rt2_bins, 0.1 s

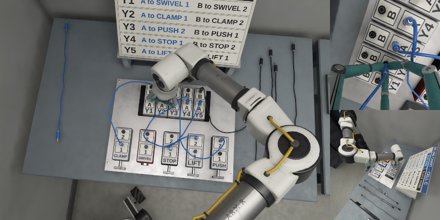R 385 -544 76, 8 3 -100, -62 78 -3, 6, tips 0 -8 198, 8 6 198, -8 5 198. Base. Camera 148 -366 1083, 19 -15 -97, -64 -77 -1

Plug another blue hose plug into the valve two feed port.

0 128 128 128 128 128 128 230 128 128 128 128 128 128 128 128 128 128 128 128
